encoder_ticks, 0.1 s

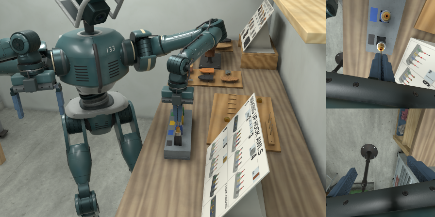R joints 115 50 -86 107 -75 103 -106, 428 -217 1115, 14 0 -99, 26 97 4, 110. L joints 123 54 -119 116 106 -81 26, 404 234 980, 0 0 -100, 50 87 0, 3. Torso joints 358. Base. Camera 1310 -141 1565, -83 29 -48, 34 94 -2
3355,2622,1073,3264,1200,3223,838,110,3446,2660,692,3366,3256,1132,2342,3,358,0,0,2048

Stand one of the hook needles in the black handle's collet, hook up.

3355,2622,1074,3264,1200,3223,838,110,3442,2661,690,3373,3250,1137,2347,0,358,0,0,2048
